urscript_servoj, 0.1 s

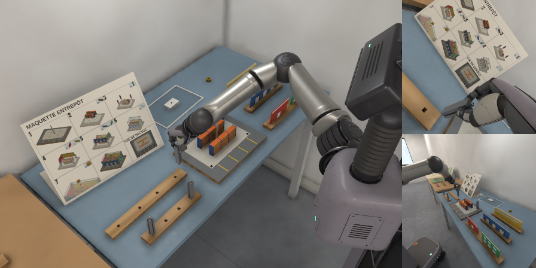R joints 121 58 42 105 -120 -59 89, 542 -286 864, 0 0 -100, 85 -52 0, 4, tips 13 29 104, 14 52 105, 6 38 52, -9 35 47. Torso joints 715. Base. Camera 310 604 1809, 12 -71 -69, -99 -16 -1
servoj([2.1077, 1.0185, 0.7390, 1.8284, -2.0974, -1.0295, 1.5478])
rq_move(243)
set_thumb([0.013, 0.029, 0.104])
set_index([0.014, 0.052, 0.105])
set_middle([0.006, 0.038, 0.052])
set_ring([-0.009, 0.035, 0.047])
set_torso([0.715])
set_base([0.000, 0.000, 0.0000])

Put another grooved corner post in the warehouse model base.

servoj([2.1282, 1.1535, 0.7153, 1.7332, -2.0791, -0.9493, 1.3411])
rq_move(255)
set_thumb([0.014, 0.039, 0.101])
set_index([0.014, 0.043, 0.103])
set_torso([0.716])
set_base([0.000, 0.000, 0.0006])
